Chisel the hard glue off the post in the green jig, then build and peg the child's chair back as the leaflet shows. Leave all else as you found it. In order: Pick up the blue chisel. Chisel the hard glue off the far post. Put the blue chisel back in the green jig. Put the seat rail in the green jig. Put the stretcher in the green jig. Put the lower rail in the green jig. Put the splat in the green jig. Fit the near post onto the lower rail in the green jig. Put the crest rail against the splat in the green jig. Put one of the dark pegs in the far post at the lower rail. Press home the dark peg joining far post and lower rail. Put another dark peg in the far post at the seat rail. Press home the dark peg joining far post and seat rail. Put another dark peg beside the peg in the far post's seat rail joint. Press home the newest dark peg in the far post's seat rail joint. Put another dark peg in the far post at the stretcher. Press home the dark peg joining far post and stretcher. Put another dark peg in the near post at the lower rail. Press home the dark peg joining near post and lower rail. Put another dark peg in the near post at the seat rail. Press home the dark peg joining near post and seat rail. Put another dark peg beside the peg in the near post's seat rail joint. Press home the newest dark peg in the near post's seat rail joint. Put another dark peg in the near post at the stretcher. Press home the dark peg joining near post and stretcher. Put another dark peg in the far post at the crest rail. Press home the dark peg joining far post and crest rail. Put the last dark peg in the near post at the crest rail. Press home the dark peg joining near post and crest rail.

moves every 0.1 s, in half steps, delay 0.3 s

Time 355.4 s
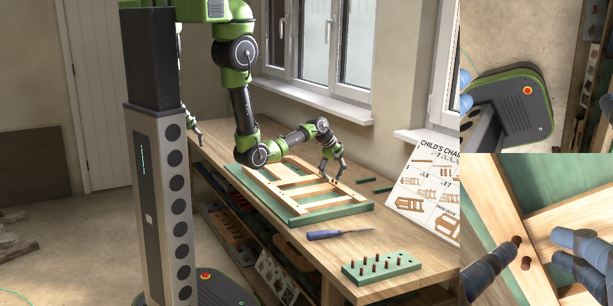C518 R602672681500600500400500492029t500475648i512520647m488520647e514626629 L442661771499600500595501531111t500565646i512437647m488437647e435624682

R516496374502542501500
R517496375502542501500
R517496375502542501500
R517496375502540501500
R518498373500542500500
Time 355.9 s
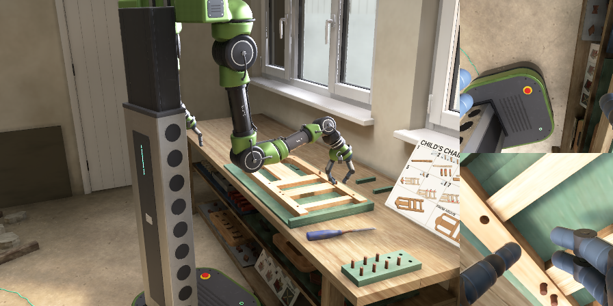C518 R605667658499600502402499518025t500479646i512520647m488520647e510626624 L442661771499600500595501531111t500565646i512437647m488437647e435624682

R516500369500542500500
R516500369500542500500
R512498372502540501500
R510494375502540501500
R508494374502540501500
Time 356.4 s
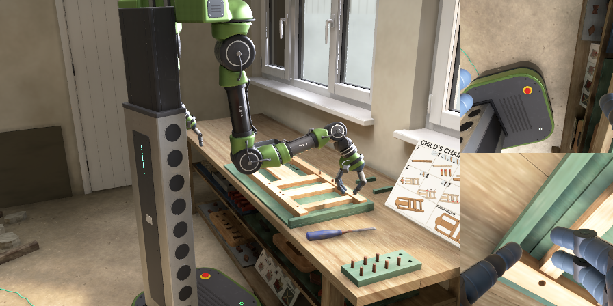C518 R609667631500600504412498547024t500479646i512520647m488520647e510626621 L442661771499600500595501531111t500565646i512437647m488437647e435624682

R509496372500542500500
R514496373500542500500
R517498372500542500500
R516500374502542501500
R513500375502542501500
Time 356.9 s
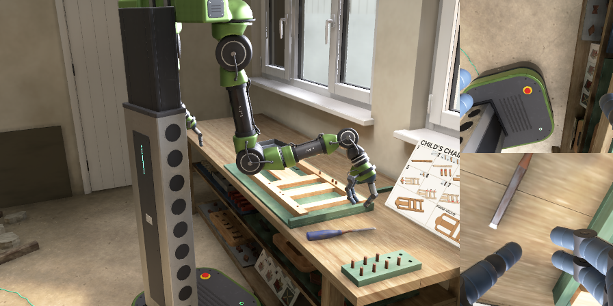C518 R611666604500600507429496571024t500479646i512520647m488520647e514626619 L442661771499600500595501531111t500565646i512437647m488437647e435624682

R512496376502540501500
R512494376500540500500
R512496376500540500500
R513500375501542503500
R514502373502542501500
